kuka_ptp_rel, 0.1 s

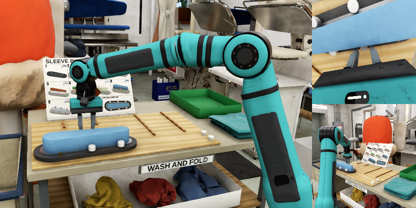R joints -14 16 89 0 74 45, 790 186 67, 0 0 -100, 51 86 0, 32. Base. Camera -37 863 490, 58 -76 -29, -79 -61 4

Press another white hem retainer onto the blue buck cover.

PTP_REL {A1 0.08, A2 -0.22, A3 -0.70, A4 0.00, A5 0.93, A6 -0.08}
